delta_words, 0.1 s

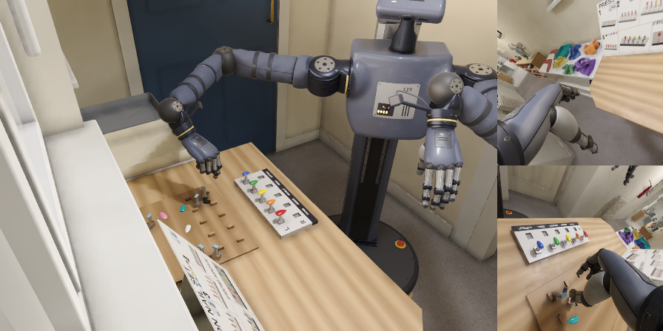R -136 755 991, 1 100 -1, 86 -1 -51, 21, tips 15 21 125, 15 70 126, 7 44 74, -10 40 66, -21 39 59. L 390 597 720, 0 100 0, 18 0 98, 96, tips 15 12 123, 21 -106 124, 4 -106 125, -13 -107 122, -28 -104 102. Base. Camera 873, -1 59 81, 100 2 0

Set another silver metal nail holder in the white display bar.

R left 26 down 8 near 18 ccw 7 close 4t500502499i500493499m500500500r500500500l500500499 L right 0
